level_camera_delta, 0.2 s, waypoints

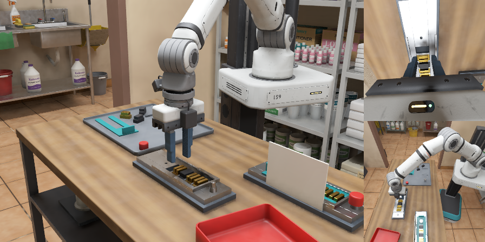R -7 371 809, 0 100 0, 79 0 62, 33. Base. Camera 1316, 0 34 94, 100 0 0

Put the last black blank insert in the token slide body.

R482483550500495500504 B500500500
